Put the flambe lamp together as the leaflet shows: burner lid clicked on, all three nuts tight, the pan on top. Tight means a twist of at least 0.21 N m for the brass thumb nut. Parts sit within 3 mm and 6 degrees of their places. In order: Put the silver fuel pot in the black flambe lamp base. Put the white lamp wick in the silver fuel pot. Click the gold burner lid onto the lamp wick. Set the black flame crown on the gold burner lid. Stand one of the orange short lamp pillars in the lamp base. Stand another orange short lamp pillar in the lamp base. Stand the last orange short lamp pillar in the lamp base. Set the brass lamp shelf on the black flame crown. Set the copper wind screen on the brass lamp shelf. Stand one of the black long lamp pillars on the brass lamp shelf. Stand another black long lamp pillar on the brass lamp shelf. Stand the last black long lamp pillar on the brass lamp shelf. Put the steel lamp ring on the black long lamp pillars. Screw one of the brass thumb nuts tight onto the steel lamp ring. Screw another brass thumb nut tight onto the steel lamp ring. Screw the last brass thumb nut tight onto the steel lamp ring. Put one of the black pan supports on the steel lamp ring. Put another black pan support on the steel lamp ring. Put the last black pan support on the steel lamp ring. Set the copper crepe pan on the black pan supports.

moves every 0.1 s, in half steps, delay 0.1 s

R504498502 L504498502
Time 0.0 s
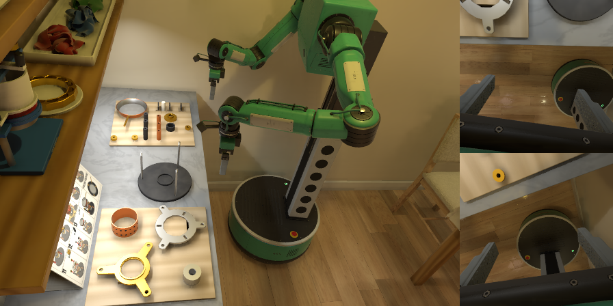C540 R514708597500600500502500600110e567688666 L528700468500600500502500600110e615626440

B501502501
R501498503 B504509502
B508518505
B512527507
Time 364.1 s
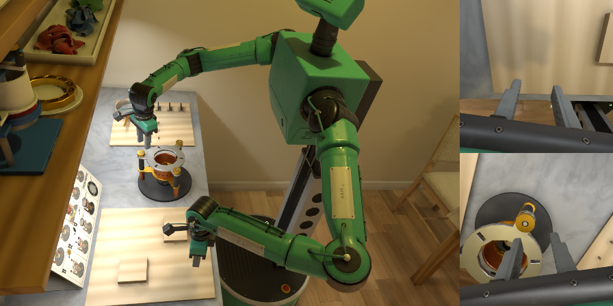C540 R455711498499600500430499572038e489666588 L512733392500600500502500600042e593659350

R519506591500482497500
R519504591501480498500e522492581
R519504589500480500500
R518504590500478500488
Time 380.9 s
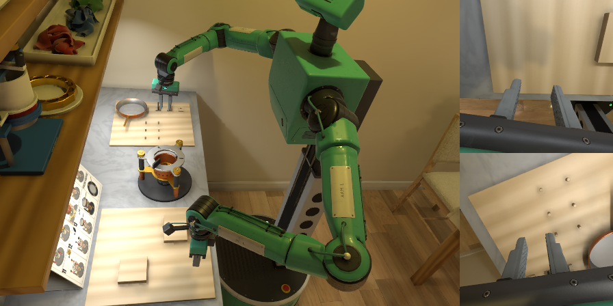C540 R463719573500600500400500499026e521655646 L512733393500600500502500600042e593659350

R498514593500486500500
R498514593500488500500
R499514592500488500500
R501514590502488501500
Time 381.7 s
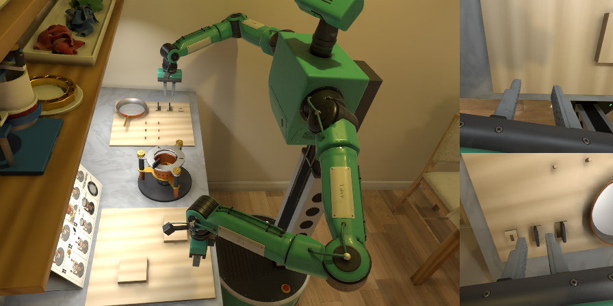C540 R462728614500600500401500484026e539647659 L512733393500600500502500600042e593659350

R503552540
R503550517
R502542501
R502532497
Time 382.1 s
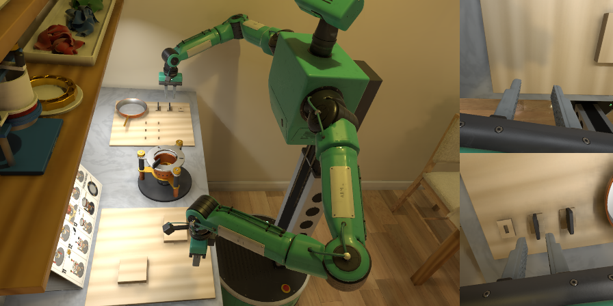C540 R463738618501600500401501484026e539650659 L512733393500600500502500600042e593659350

R502522497499500502500
R503516500
R502512501
R502506501
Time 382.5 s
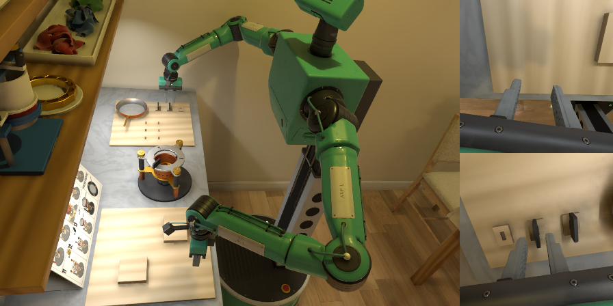C540 R463742617500600500401500484026e539651658 L512733393500600500502500600042e593659350

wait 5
R501498498
hold
R501498498
hold
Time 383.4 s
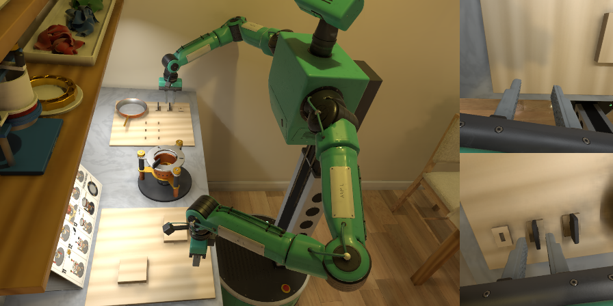C540 R462743617500600500401500484026e538651658 L512733393500600500502500600042e593659350

hold
R502500501
R502502501
R502506501
R502510501
R502514501
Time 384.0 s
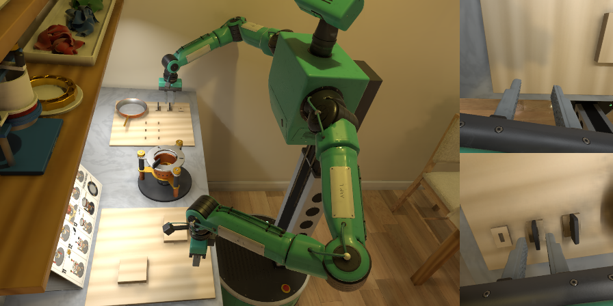C540 R462744617500600500401500484026e538652658 L512733393500600500502500600042e593659350

R502516501
R502518501
R502518501
R502514501
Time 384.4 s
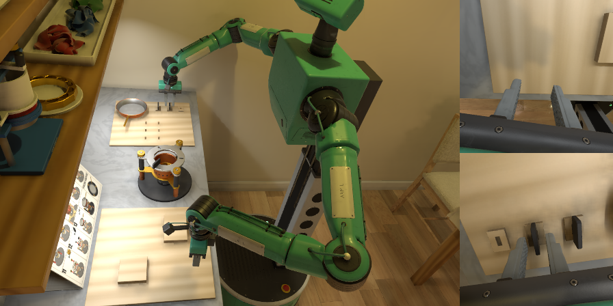C540 R462748618500600500401500484026e537654657 L512733393500600500502500600042e593659350

R502510501
R503508500
R501504498
R501500498
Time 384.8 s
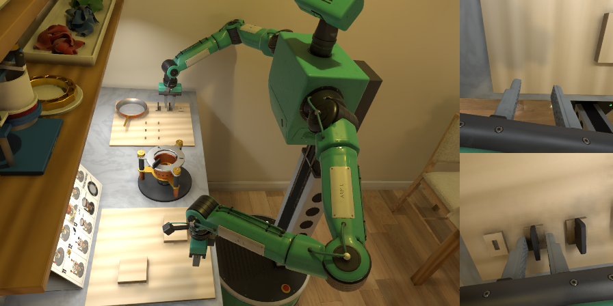C540 R462751618500600500401500484026e537655656 L512733393500600500502500600042e593659350

hold
R503498500500500500474
hold
hold
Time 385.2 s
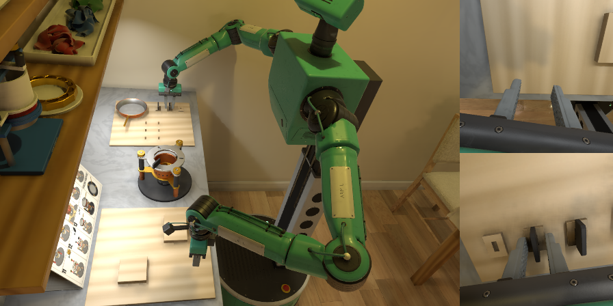C540 R462751618500600500401500484006e537655656 L512733393500600500502500600042e593659350

hold
hold
hold
R501494498
R503488500
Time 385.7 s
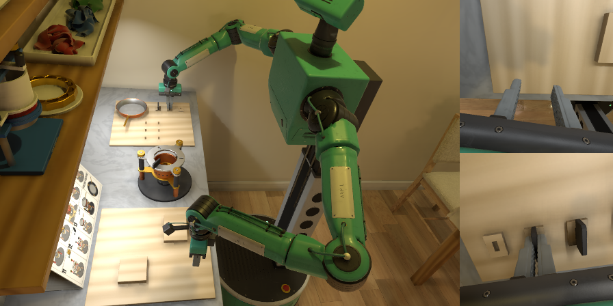C540 R462750618500600500401500484005e537655656 L512733393500600500502500600042e593659350

R503478500
R503468500
R503458500
R501452498
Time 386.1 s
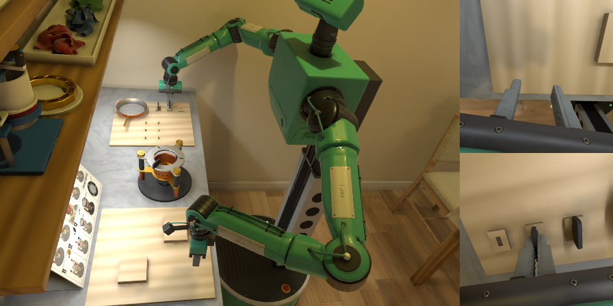C540 R462743617500600500401500484005e538652658 L512733393500600500502500600042e593659350

R503444492500498500500
R504438485500496500500e501476506
R508442466500490500500
R512452444498482499500
